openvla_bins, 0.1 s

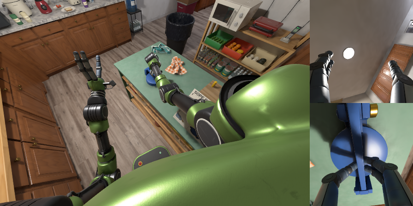R -5 -275 1002, -13 42 90, -76 54 -36, 10, tips 0 -15 145, 12 11 146, -12 11 146. L -270 -192 434, -6 -94 -34, -8 -34 94, 126, tips 0 75 145, 12 -74 147, -12 -74 147. Base. Camera 818, 0 -49 -87

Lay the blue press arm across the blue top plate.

128 128 129 128 128 128 0 128 128 128 128 128 128 128 128 128 128 128 128 128 128 128 255 128 128 128 128 128 128 128 128 128 128 128 128
